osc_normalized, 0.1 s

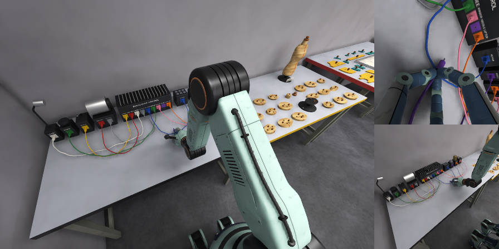R 553 46 18, 84 6 -55, 33 -85 42, 1, tips 0 -9 146, 7 4 147, -7 4 146. Base. Camera 47 181 681, 62 -24 -75, -37 -93 0

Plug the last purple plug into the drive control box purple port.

[0.000, 0.000, 0.000, 0.000, 0.000, 0.000, 0.99, 0.000, 0.000, 0.000, 0.000, 0.000, 0.000, 0.000, 0.000, 0.000, 0.000, 0.000, 0.000]
